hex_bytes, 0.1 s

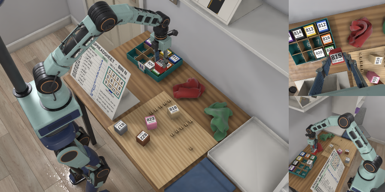R 38 1286 1189, 0 100 0, 67 -1 -74, 48. Base. Camera 2251, -3 80 60, 100 4 0

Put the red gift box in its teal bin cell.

89874280780B7FB7F4AD9800800800
